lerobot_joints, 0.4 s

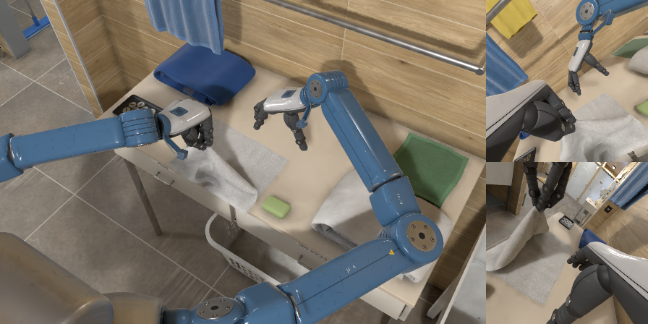R joints 52 70 -37 93 97 -73 -30, 720 -507 986, 1 2 -100, 71 71 2, 136, tips 21 -16 175, 30 149 177, 6 149 178, -18 150 173, -40 147 146. L joints 93 10 -85 101 55 -62 56, 675 -278 1062, 16 -16 -97, -69 69 -23, 0, tips 21 -56 178, 30 -73 179, 5 -71 178, -18 -70 173, -40 -73 155. Torso joints 307. Camera -199 -312 2051, 62 -5 -79, -16 -98 -7
{"right_j1.pos": 51.6, "right_j2.pos": 70.3, "right_j3.pos": -36.8, "right_j4.pos": 93.1, "right_j5.pos": 97.0, "right_j6.pos": -72.9, "right_j7.pos": -29.7, "right_grip.pos": 100, "right_thumb_x.pos": 21.2, "right_thumb_y.pos": -15.6, "right_thumb_z.pos": 175.2, "right_index_x.pos": 29.9, "right_index_y.pos": 148.5, "right_index_z.pos": 176.9, "right_middle_x.pos": 6.1, "right_middle_y.pos": 149.1, "right_middle_z.pos": 178.2, "right_ring_x.pos": -17.8, "right_ring_y.pos": 149.8, "right_ring_z.pos": 172.7, "right_little_x.pos": -39.9, "right_little_y.pos": 147.1, "right_little_z.pos": 145.8, "left_j1.pos": 93.4, "left_j2.pos": 9.5, "left_j3.pos": -84.8, "left_j4.pos": 101.1, "left_j5.pos": 54.7, "left_j6.pos": -62.3, "left_j7.pos": 55.6, "left_grip.pos": 0, "left_thumb_x.pos": 20.8, "left_thumb_y.pos": -55.5, "left_thumb_z.pos": 177.8, "left_index_x.pos": 30.3, "left_index_y.pos": -73.3, "left_index_z.pos": 179.0, "left_middle_x.pos": 5.3, "left_middle_y.pos": -71.2, "left_middle_z.pos": 177.7, "left_ring_x.pos": -17.5, "left_ring_y.pos": -70.1, "left_ring_z.pos": 172.9, "left_little_x.pos": -39.5, "left_little_y.pos": -72.9, "left_little_z.pos": 155.3, "t1.pos": 307.3}

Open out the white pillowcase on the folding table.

{"right_j1.pos": 54.3, "right_j2.pos": 61.7, "right_j3.pos": -39.9, "right_j4.pos": 91.3, "right_j5.pos": 89.5, "right_j6.pos": -72.0, "right_j7.pos": -25.4, "right_grip.pos": 100, "right_thumb_x.pos": 21.3, "right_thumb_y.pos": -15.4, "right_thumb_z.pos": 175.4, "right_index_x.pos": 30.0, "right_index_y.pos": 148.4, "right_index_z.pos": 177.0, "right_middle_x.pos": 5.5, "right_middle_y.pos": 148.4, "right_middle_z.pos": 178.3, "right_ring_x.pos": -17.8, "right_ring_y.pos": 149.7, "right_ring_z.pos": 172.7, "right_little_x.pos": -39.9, "right_little_y.pos": 147.0, "right_little_z.pos": 145.9, "left_j1.pos": 91.9, "left_j2.pos": 14.2, "left_j3.pos": -83.0, "left_j4.pos": 110.5, "left_j5.pos": 51.1, "left_j6.pos": -65.1, "left_j7.pos": 59.4, "left_grip.pos": 0, "left_thumb_x.pos": 22.7, "left_thumb_y.pos": -71.0, "left_thumb_z.pos": 173.1, "left_index_x.pos": 29.1, "left_index_y.pos": -63.4, "left_index_z.pos": 175.7, "left_middle_x.pos": 5.4, "left_middle_y.pos": -70.0, "left_middle_z.pos": 177.2, "left_ring_x.pos": -17.5, "left_ring_y.pos": -70.6, "left_ring_z.pos": 172.8, "left_little_x.pos": -39.4, "left_little_y.pos": -73.6, "left_little_z.pos": 155.2, "t1.pos": 307.7}
